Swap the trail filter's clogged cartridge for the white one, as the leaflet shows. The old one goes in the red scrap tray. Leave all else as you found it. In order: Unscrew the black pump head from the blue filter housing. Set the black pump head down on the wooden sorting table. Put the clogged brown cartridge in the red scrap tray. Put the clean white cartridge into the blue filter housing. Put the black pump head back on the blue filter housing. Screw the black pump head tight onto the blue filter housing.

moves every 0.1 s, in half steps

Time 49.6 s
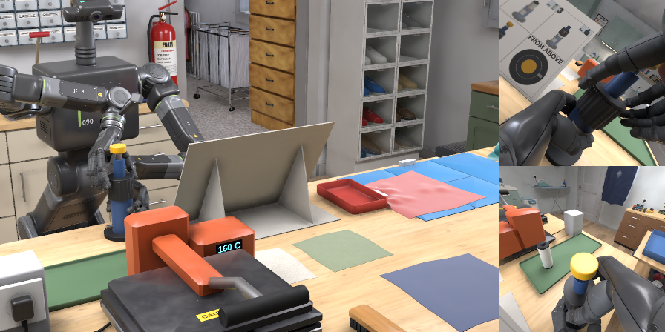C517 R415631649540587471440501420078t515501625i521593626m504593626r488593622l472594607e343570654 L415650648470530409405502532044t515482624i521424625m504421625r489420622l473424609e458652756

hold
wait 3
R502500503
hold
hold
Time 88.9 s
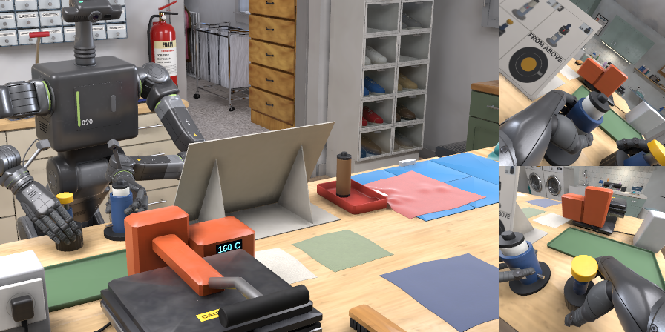C517 R386656631540587529558501419088t515495624i521597626m504598626r488599622l472599605e281594665 L415650648470529409405501532040t515480624i521426625m505423625r488420621l473412610e458651755

R502506503
hold
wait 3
Rt500502500i500498500m500498500r500498500l500498501
Rt500508500i500492500m500492500r500493500l500493503
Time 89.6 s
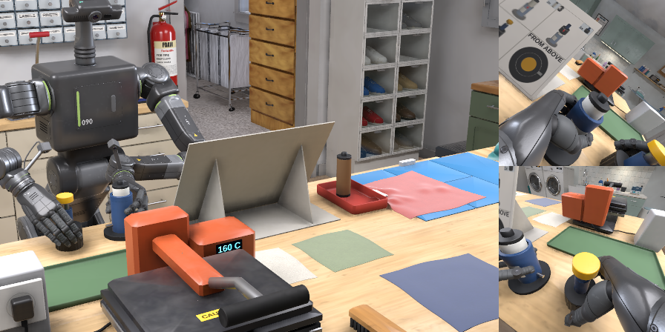C517 R386657631540587529558501418087t515495625i521597626m504598626r488598622l472599605e281594665 L415650648470529409405501532040t515480624i521426625m505423625r488420621l473412610e458651755

Rt500511500i500489500m500489500r500489500l500490504
Rt500511500i500489500m500488500r500489500l500490503
Rt500511500i500489500m500488500r500489500l500492501
Rt500511500i500495500m500495500r500490500l500495500
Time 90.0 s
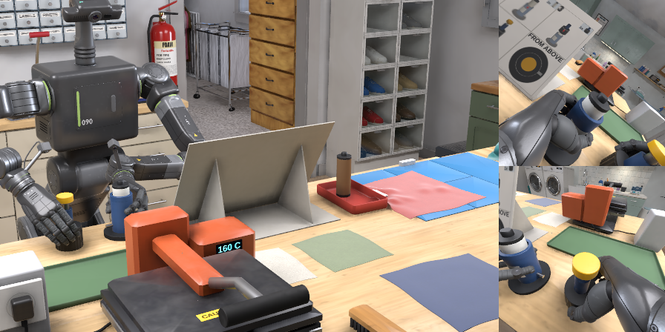C517 R386657631540587529558501418064t515507625i521585626m504586626r488587622l472588609e281594665 L415650648470529409405501532040t515480624i521426625m505423625r488420621l473412610e458651755

Rt500499500i500501500m500500499r500495500l500495500
Rt501513499i500494499m500497499r500497500
Rt502528496i499486498m500492498
Rt503539491i499479497m500488498
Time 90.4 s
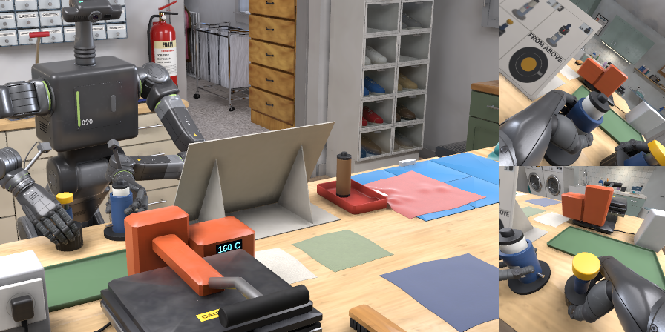C517 R386657631540587529558501418059t515510624i521583625m504584625r488580622l472582609e281594665 L415650648470529409405501532040t515480624i521426625m505423625r488420621l473412610e458651755

R501494502500498500500t502537492
R501480502500492500500t502539490i499476496m501484497r500494499l500496500
R502458499500482500500
R503422498500464500500t502538491
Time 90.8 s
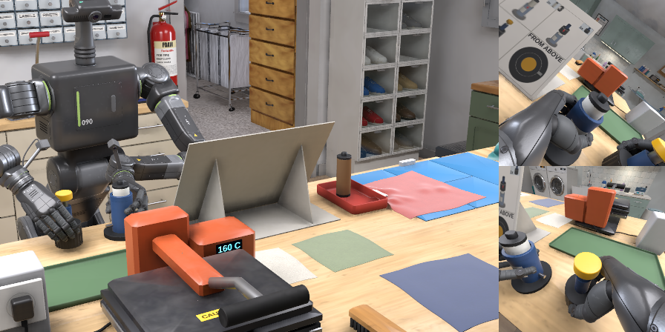C517 R386654631538587531562501422058t516511624i521583625m504584625r488578622l472579609e281593665 L415650648470529409405501532040t515480624i521426625m505423625r488420621l473412610e458651755

R505390497500448500500t502536492i500478497m501485498 Li500520495m499512497r501506499
R510370501500434500500t501534493i500479497m500486498
R516372507499428498500t501531494i500481498m500488498
R528390516499424498500t500529495i499483498r500497500
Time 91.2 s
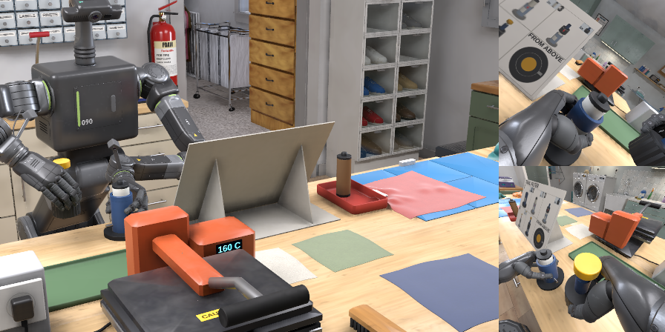C517 R387632631523587543588501452058t516510625i521583625m504584625r487578622l472578609e287590661 L415650648470529409405501532040t515480624i523426625m504423625r488420621l473412610e458651755

R539416524499422498500t500527495i499484498m501489498
R550442531500422500500t500526495
R557460534498424501500i500485498
R562474540497424499500t501531494i500483498m501488498r501496499e627482469
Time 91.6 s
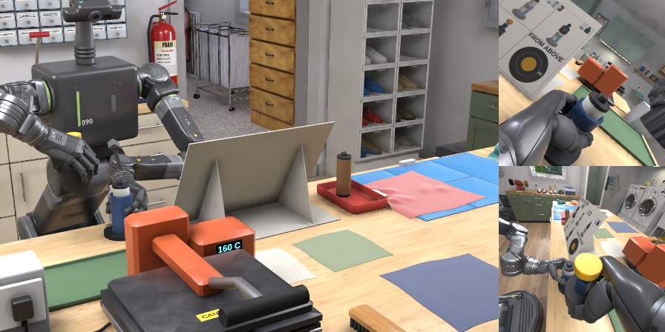C517 R394619637499587548600500502058t515510624i521582625m504583625r487578622l472578609e307585653 L415651648470529409405501532040t515480624i523426625m504423625r488420621l473412610e458651755

R566482543497424499500t501534493i499481497e635486478
R568486546497424499500t501535493m500487498e637490491
R567490549497424499500e643492501
R568494551497424499500
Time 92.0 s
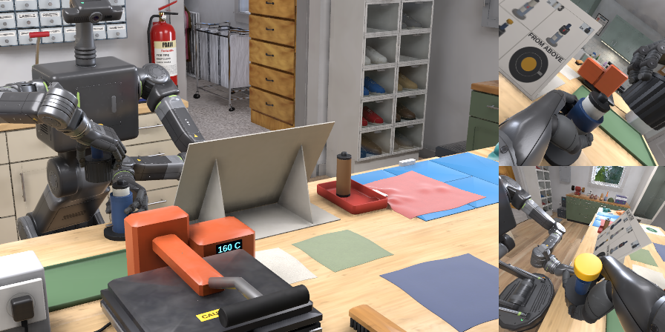C517 R406617645476588540586500552058t515510624i521582625m504583625r488578622l472578609e334583650 L415651648470529409405501532040t515480624i523427625m504423625r488420621l473412610e458651755

R565502550497428499500
R549524537498448501500t501534494i500482498m501488498
R528542521498470501500
R508542507t501533494i500483498
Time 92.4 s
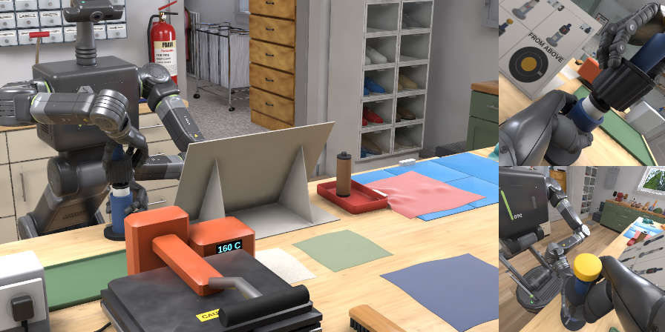C517 R416621651463589528561500579058t515510624i521582625m504583625r488578622l472578609e356585654 L415651648470529409405501532040t515480624i523426625m504423625r488420621l473412610e458651755

R502528503
R499512503t501532494m500489498
hold
hold
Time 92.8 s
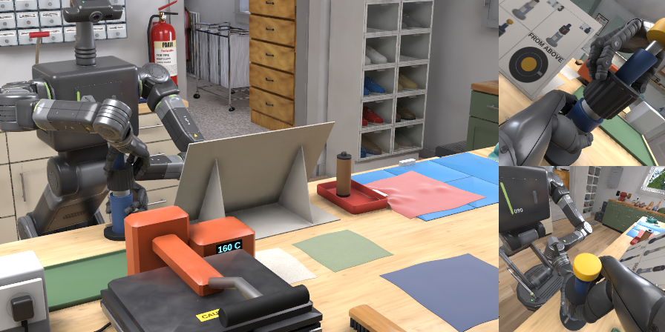C517 R416625651463589527560500580058t515510624i522582625m504583625r488578622l472578609e356587654 L415651648470529409405501532040t515480624i523426625m504423625r488420621l473412610e458651755

hold
R502498503498500501500t501531494i499484498r500497500
R504502507493500504500
R506506510490500506500
R507506512489500509500
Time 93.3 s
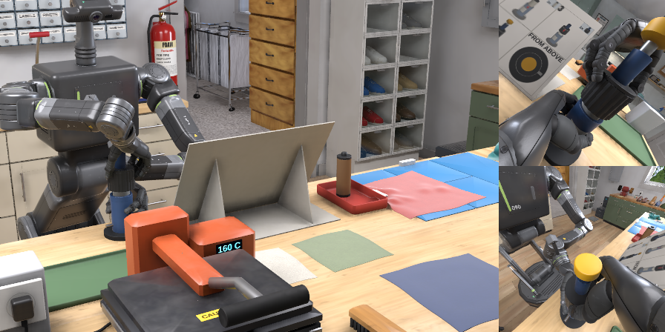C517 R416626652461589524560504580058t515510624i521582625m504583625r487578622l472578609e356587654 L415651648470529409405501532040t515480624i523426625m504423625r488420621l473412610e458651755

R506508510491500508500e507490505
R504508507491500505500e508490502
R503508505495500503500
R501508506
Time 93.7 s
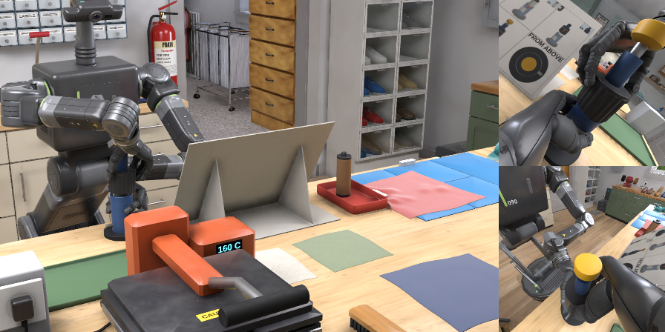C517 R417628653457588519559511580058t515510624i521582625m504583625r487578622l472578609e357585654 L415651648470529409405501532040t515480624i523426625m504423625r488420621l473412610e458651755

R500508504
R497504499
R495500496
R495498496
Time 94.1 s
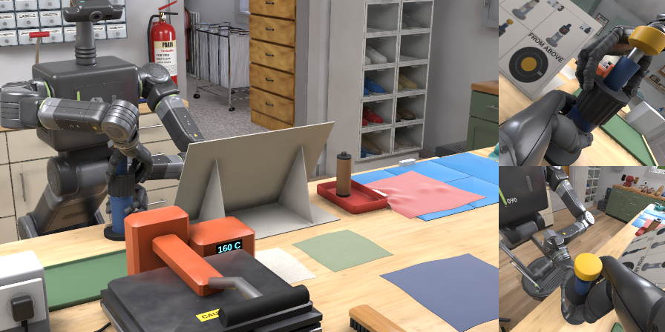C517 R416630652457588519559511580058t515510624i521582625m504583625r487578622l472578609e357586654 L415651648470529409405501532040t515480624i523427625m504423625r488420621l473412610e458651755

R495498496
R495500496505500497500
R494502494509500492500
R494506494513500490500
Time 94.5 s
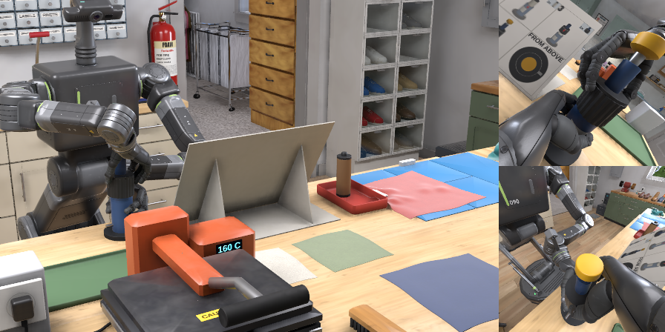C517 R416630651461589523560506580058t515510624i521582625m504584626r487578622l472578609e356587654 L415651648470529409405501532040t515480624i523426625m504423625r488420621l473412610e458651755

R496506498511500491500
R497504499
hold
hold
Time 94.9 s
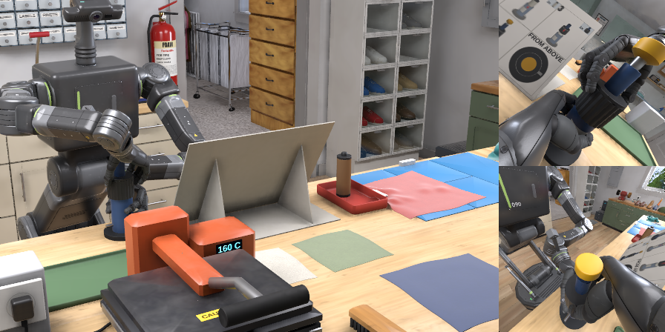C517 R415631651463589527560500580058t515510624i521582625m504584626r487578622l472578609e355590653 L415651648470529409405501532040t515480624i523426625m504423625r488420621l473412610e458651755

hold
R498500501500502500500
R498502501500504500500
R498502501500514500500
R497502499498548501500e432496481
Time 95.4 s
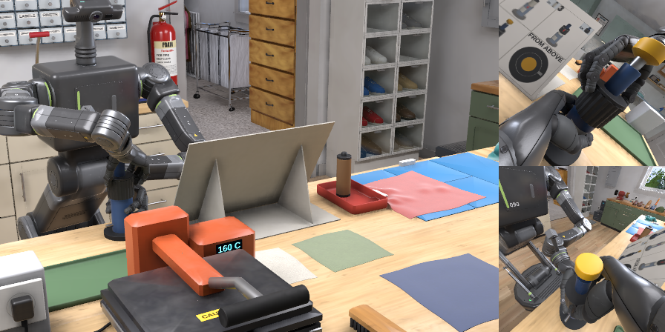C517 R416631651464589529563500578058t515510624i521582625m504584626r487578622l472578609e354590653 L415651648470529409405501532040t515480624i523427625m504423625r488420621l473412610e458651755

R497502499498586501500
R495502499500608500500e342488482 Lt500465488i498520495m501511497
R495502499500614500500
R496502500500612500500
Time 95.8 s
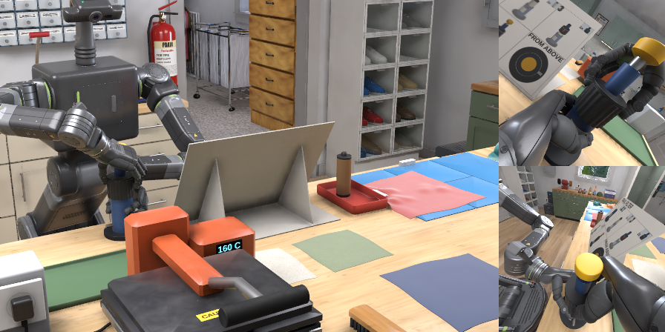C517 R416631651488589544597501525058t515510624i522582625m504584626r488578622l472578609e328587649 L415651648470530409405501532039t515479624i522426625m505423625r488420621l473412610e458651755

R497502502500608500500e379466518
R498502504500594500500
R498502504500578500500
R499502505500568500500e466448522
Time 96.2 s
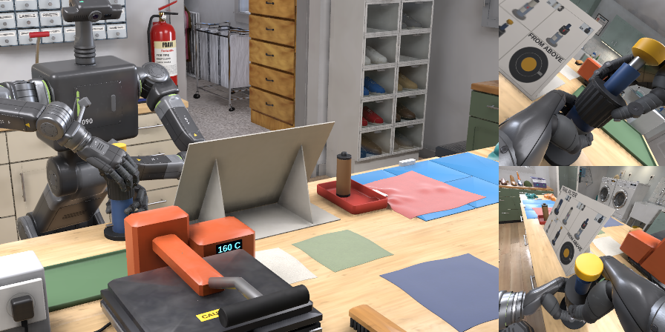C517 R416631651514589543595501468058t515510624i522582625m504583625r488578622l472578609e309581653 L415651648470530409405501532039t515479624i522426625m505423625r488420621l473412610e458651755

R499502505500562500500
R499502505500560500500
R499502505501556502500e497468511
R500502507501556502500e503496501
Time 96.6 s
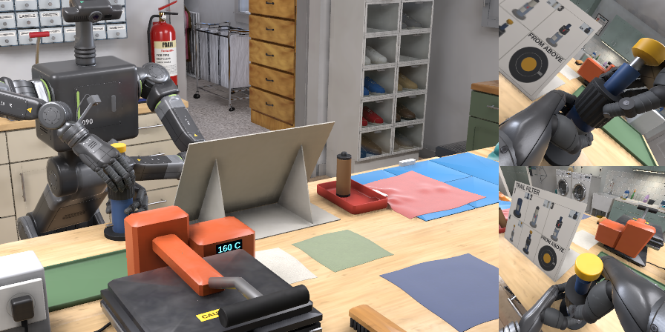C517 R416631651532589532570500429058t515510624i522582625m504583625r487578622l472578609e306571657 L415651648470530409405501532039t515479624i522426625m505423625r488420621l473412610e458651755

R501504506501560502500e508520491
R501504506501574502500t501530495i498484498m501489498r501496499e526536481
R501502506500590500500e558530476
R501502506500602500500
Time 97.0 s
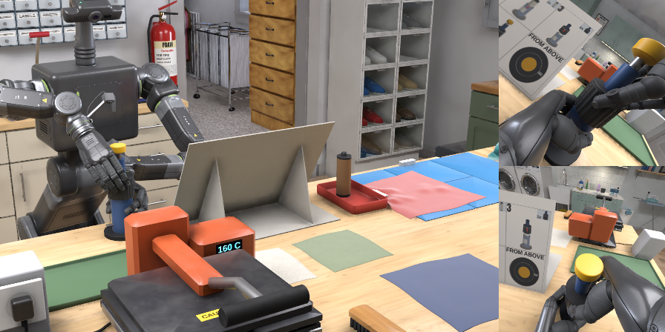C517 R416631650543589514529501404058t515510624i521582625m504583625r488578622l472578609e311575654 L415651648470530409405501532039t515479624i522426625m505423625r488420621l473412610e458651755

R504504507498610501500
R504504507499614503500e654470500
R506504506501614502500t502532494i499484498e656468515
R505502504498586501500e620474521
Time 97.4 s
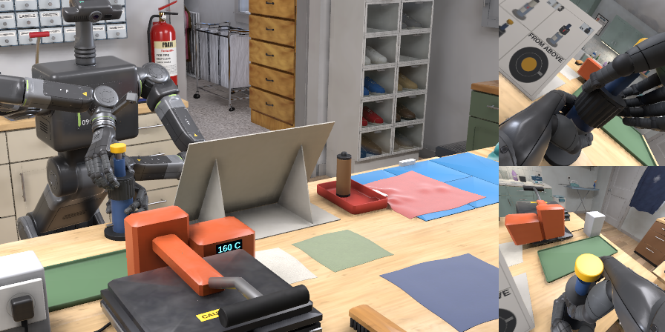C517 R416631650543589485466501406058t514509624i521581625m504583625r488577621l472578609e337571653 L415651648470529409405501532039t515479624i522426625m505423625r489420621l473412610e458651755

R504502502498544501500
hold
hold
hold
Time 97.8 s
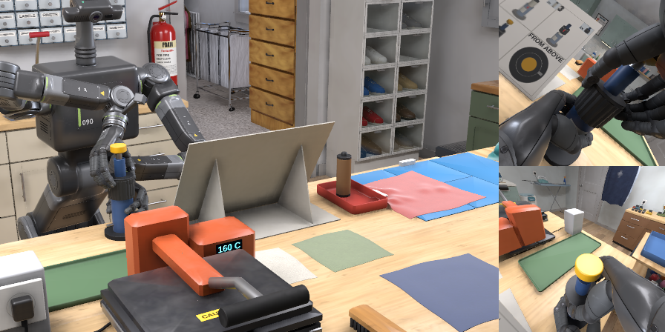C517 R416631650537589473441501420058t514509624i521581625m504583625r488578621l472578609e345569655 L415651648470530409405501532039t515479624i522426625m505423625r489420621l473412610e458651755

R501498502500500500500
hold
hold
Rt503533494i499483498m500488498
R501498502
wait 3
R499500503498500497500t503528495i499486498m501490498r500497500
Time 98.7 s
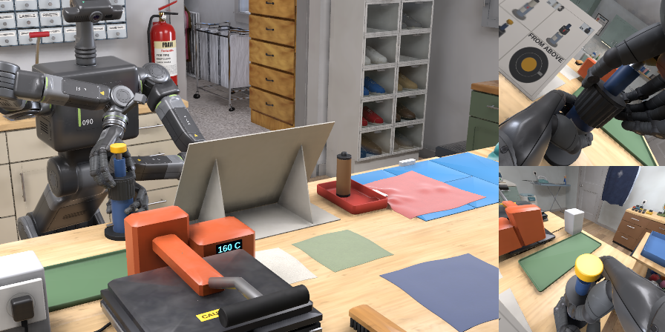C517 R416631650537589473441501419058t514510624i521581625m504583625r488578621l472578609e345569655 L415651648470530409405501532039t515479624i522427625m505423625r489420621l473412610e458651755

R499504503494500494500t501512500i500494500m500496500r500499500
R498504504495498496500t500499500i500501500m500501500r500501500
R498502504499488498500l500501500 Lt501466489i498520495
R496502500502450499500t499499500i500502500m500502500r500502500l500503500
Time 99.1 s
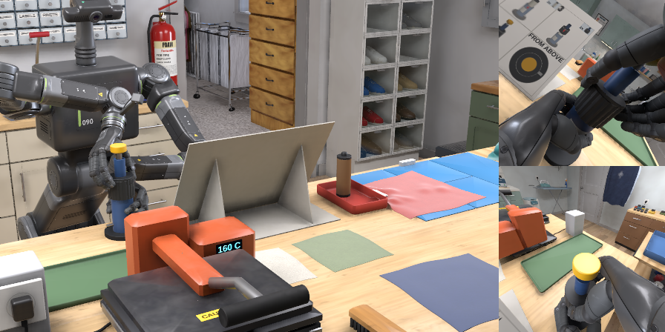C517 R416631650541587472443500418062t515507624i521583625m504584625r487578621l472578609e343569655 L415651648470530409405501532039t515479624i522427625m505423625r489420621l473412610e458651755

R494498497502410499500t499498500i500502500m500502500r500503500l500504500e369516488
R493496495500388500500t499496500i500504500m500504500r500506500l500506500
R494494497500384500500t500491499i500509500m500509500r500514500l500514498e338532507
R498496497500396500500t500493500i500507500m500507500r500512500
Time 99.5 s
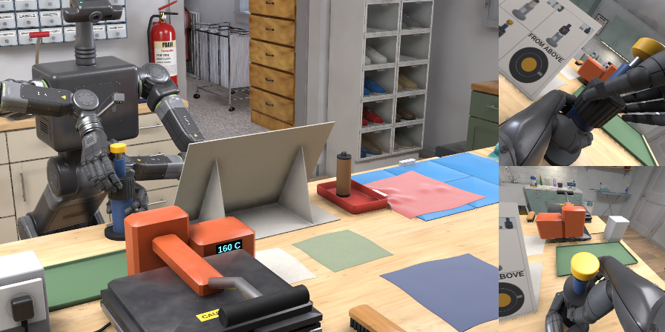C517 R416632650548588504505502400071t514503624i521588626m504589625r487585622l472586609e316574653 L415651648470530409405501532039t515479624i522427625m505423625r489420621l473412610e458651755

R501494497499410498500t500497500m500504500e413518517
R503496498499420498500t500501500i500501500
R505496497499428498500
R504496495501434497500
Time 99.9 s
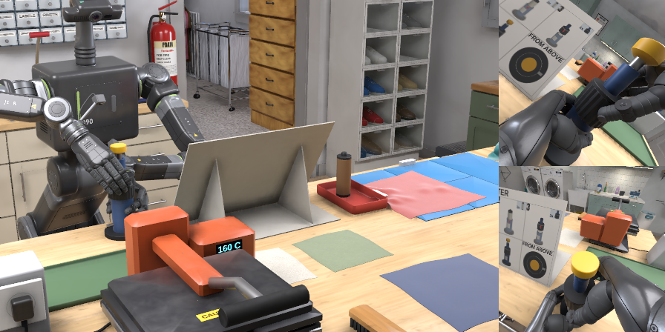C517 R416632651539588529558501419078t514500624i521593626m504593625r487593621l472594607e304577656 L415651648470530409405501532039t515479624i522427625m505423625r488420621l473412610e458651755

R504496495501440497500
R505496497499442498500e509540488
R506498499499436498500e521562481 Le499504503
R506498499500428500500e542574476
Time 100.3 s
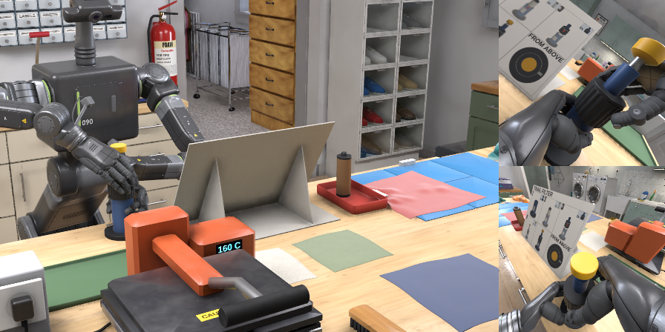C517 R416632650524587542586501449078t514500624i521593626m504593625r487593621l472594607e305584654 L415651648470530409405501532039t515479624i522427625m505423625r488420621l473412610e458651755

R507498500500422500500e558578476
R508498502499410498500
R509498504502394499500
R510496506502382499500
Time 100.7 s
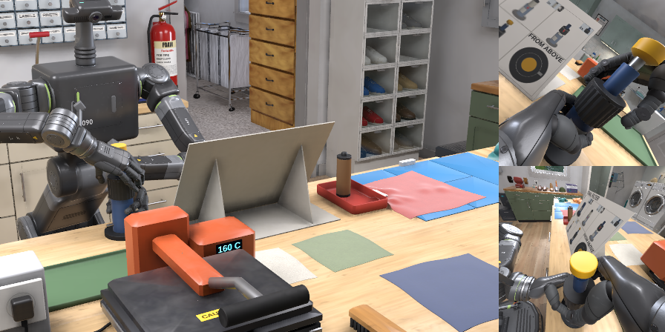C517 R416632650496587549600501506078t514500624i521593626m504593625r487593621l472594607e322596649 L415651648470530409405501532039t515479624i522427625m505423625r488420621l473412610e458651755

R511496507500378500500
R507496508499398498500e653490518
R504496507500432500500e609480521
R500496504498458501500
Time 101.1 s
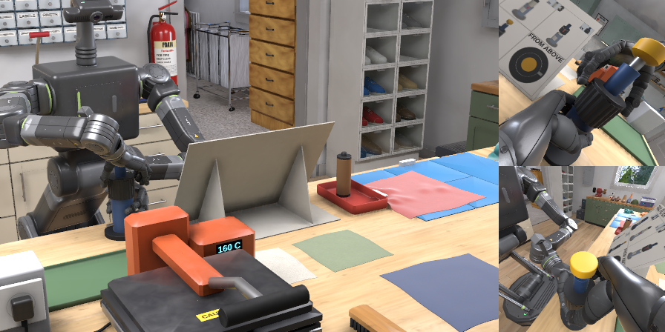C517 R416631651469587539577499564078t514500624i521593626m504593625r487593621l472594607e350595651 L415651648470530409405501532039t515479624i522427625m505423625r489420621l473412610e458651755

R500498504498468501500
R502498503498468501500
R503498505498470501500
R504498507498470501500e548486519
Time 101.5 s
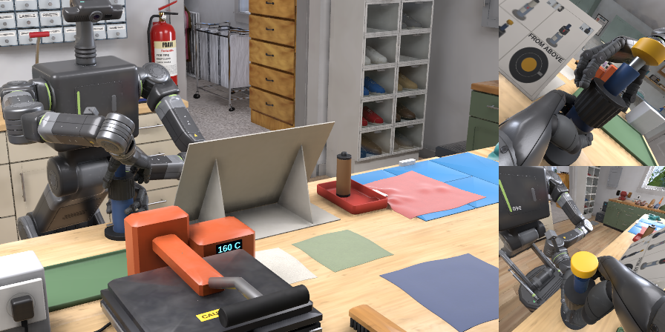C517 R416631651460587529558500582078t514500624i521593626m504593625r487593621l472594607e360594655 L415651648470530409405501532039t515479624i522427625m505423625r489420621l473412610e458651755

R501500506498470501500e547464522
R502496503498478501500
Re520478511
R499498503
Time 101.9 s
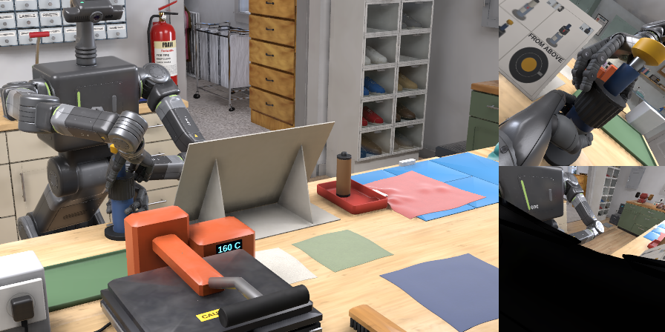C517 R416631651456587522545500589078t514500624i521593626m504593625r487593621l472594607e367589658 L415651648470530409405501532039t515479624i522427625m505423625r489420621l473412610e458651755

R498500501500500500500
hold
hold
R500498504t501505500i500497500m500496500r500496500l500497501
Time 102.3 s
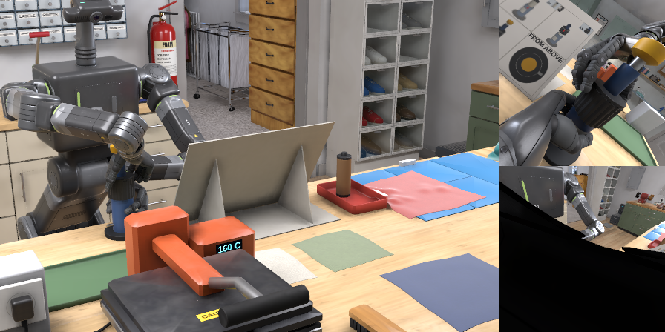C517 R416631651456587522545500589078t514500624i521593626m504593625r487593621l472594607e367589658 L415651648470530409405501532039t515479624i522427625m505423625r489420621l473412610e458652755

R500498504500502500500t501511500i500491500m500491500r500490500l500491502
R500498504500504500500t500514500i500489500m500488500r500488500l500489502
R499496503500514500500t500511500i500489500m500488500r500489500l500493501
R497498499497550499500t500501500i500501500m501500500r500496500l500497500
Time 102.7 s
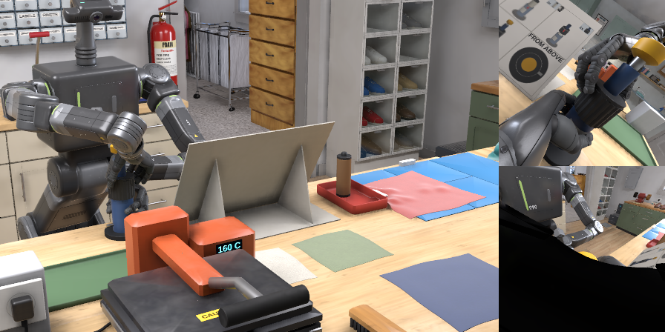C517 R416631651456587523547500588061t515509624i521585626m504585626r487583621l472584610e365589657 L415651648470530409405501532039t515479624i522427625m505423625r489420621l473412610e458652755

R495500496497590499500t501515499i500495499m501498499
R490498494500616500500t502531496i499488499m500494499e319516454
R489496497502622499500t503541491i499480498m500489498e314514473
R491496500499622498500t503538491m500488498e321498494
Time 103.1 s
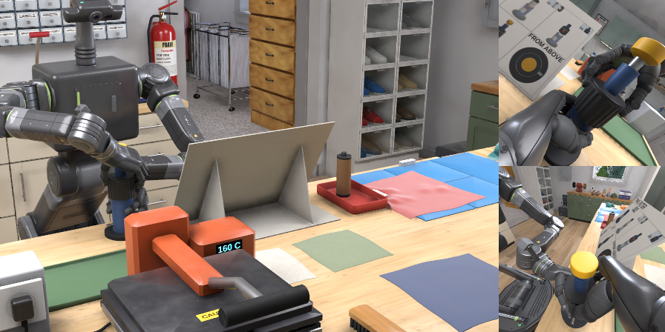C517 R416632651480587545593502538059t515512624i521585625m504586626r487581621l472583609e335590649 L415651648470530409405501532039t515479624i522427625m505423625r488420621l473412610e458651755

R494498501499620498500t503538490i499476497m500485497r500498500l500498500e343478511
R495498503499606498500
R497498502501588497500
R497498502499576498500i499477497r500495499
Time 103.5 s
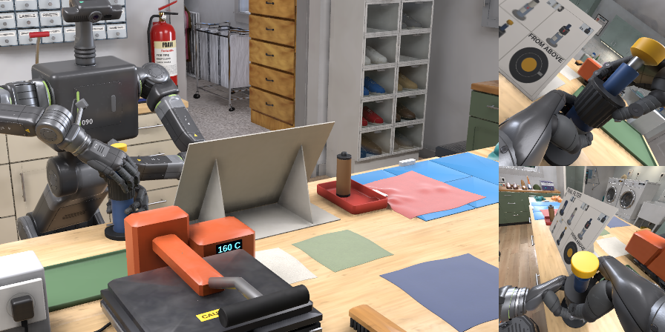C517 R416632651515587546595501468058t516512625i521585626m504585625r487580622l472581609e310585652 L415651648470530409405502532038t515479624i522427625m505423625r488420621l473412610e458651755

R497498502500570500500t502536491i499478497m500486498
R498498504500564500500t501534492i499479497m501487498
R498498504500560500500t501533492i500480497
R498498504500560500500t500532493i500481498m501488498r501497500e496488505
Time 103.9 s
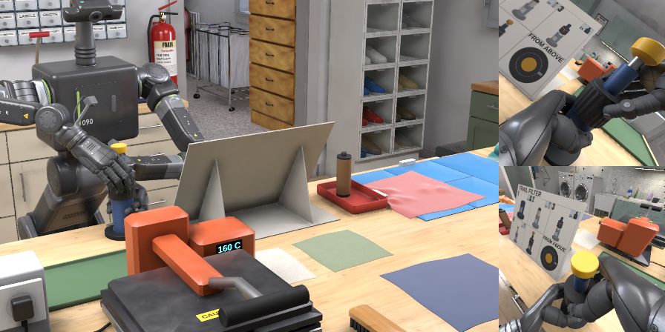C517 R416632651534587535572501430058t517512625i521585625m504585625r487578621l472581609e303578655 L415651648470530409405501532038t515479624i522427625m505423625r489420621l473412610e458651755

R499498505500564500500t500531493
R499498505500572500500t500530494i499482498m500489498
R499498505500578500500r500498500
R501498506500588500500i499483498 Lt502467489r499506499
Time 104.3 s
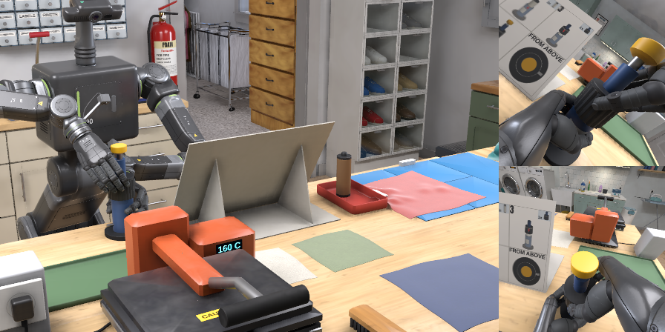C517 R416632651546587517533501405058t516511625i522584625m504585625r488578621l472581609e308577654 L415651648470530409405501532038t515479624i522427625m505423625r489420621l473412610e458651755

R502498508500602500500
R502498508500616500500e658464495
R503498510498622501500e675466508
R503498510498598501500e640480515
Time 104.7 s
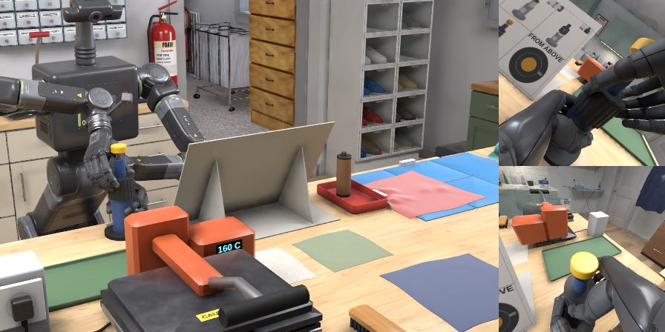C517 R416632651547587487470501404058t516511625i522584625m504584625r487578621l472581609e335571653 L415651648470530409405502532038t516479624i522427625m505423625r488420621l473412610e458651755

R503498505498554501500
hold
Rt501532493i499483498
R498498501
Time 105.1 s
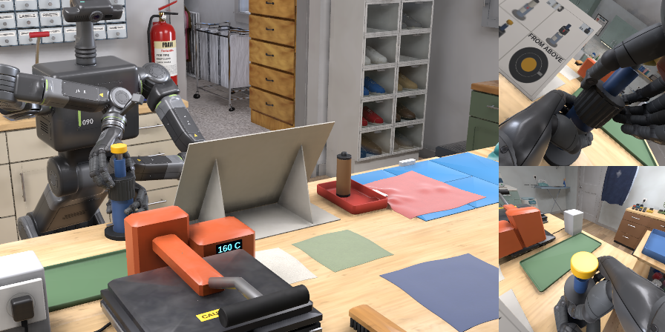C517 R416632651540587471440501420058t515511624i521584625m504584625r487578621l472581609e344570655 L415651648470530409405502532038t516479624i522427625m505424625r488420621l473412610e458651755

Rt501525496i499487499m500492499
Rt500509500i500496500m500497500r500499500
R498496501500498500500t500499500i500501500m500501500r500501500l500501500
R498496501500496500500t500499500i500501500m500501500r500502500l500502500
R500496500500488500500t500499500i500502500m500502500r500503500l500503500
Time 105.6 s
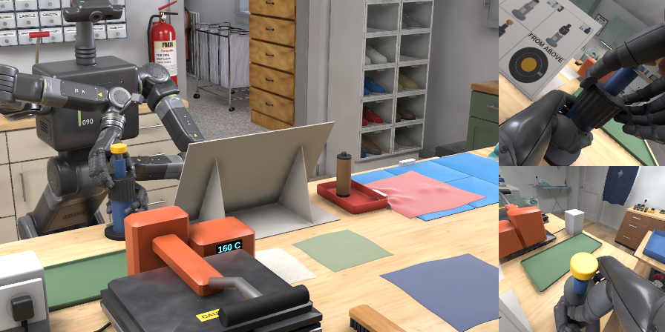C517 R415632651540587472441501419063t515508625i521585625m504585625r487579621l472582609e344570654 L415651648470530409405502532038t516479624i522427625m505424625r488420621l473412610e458651755

R499498498500452500500t500499500i500503500m500503500r500503500l500503500
R498500497500410500500t500495500i500506500m500506500r500507500l500507500e370514487 L502506503
R496500493500384500500t500490499i500509500m500509500r500513500l501508499
R497496495500380500500t500492500i500505500m500506500 L500506504
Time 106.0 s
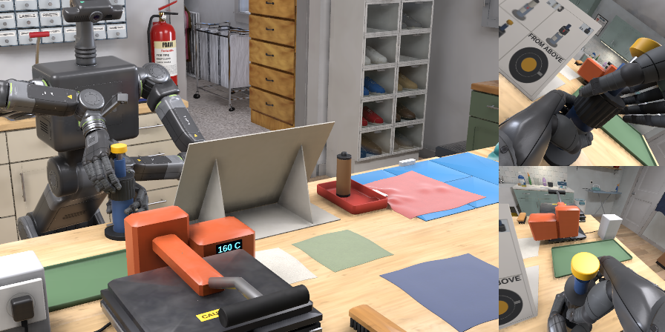C517 R416632650549587499497501400077t515501624i521593625m503593625r487589622l472591609e324573653 L415651648470530409405502532038t516479624i522427625m505424625r488420621l473412610e458651755

R500496496500394500500t500497500m500502500l500505498e374532514
R503496498499410498500i500499500l500503499e416512518
R504496500499420498500
R503496498501428497500t500501500
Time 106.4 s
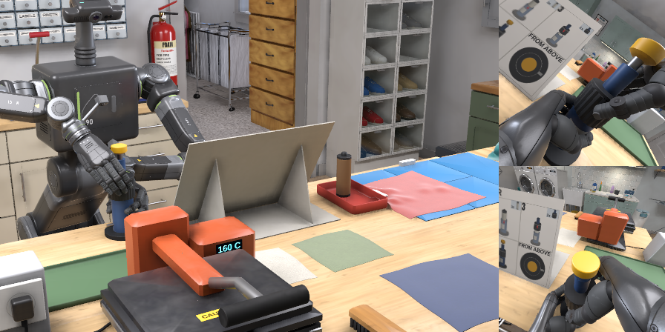C517 R416632651540588527555502416079t515500624i521593625m503594625r487593621l473594607e305577655 L415651648470529409405502532038t516479624i522427625m505424625r488420621l473412610e458652755

R502494496501434497500
R505496497501438497500 L500508504
R505496497499440498500e508546486
R506496499499434498500e526568481
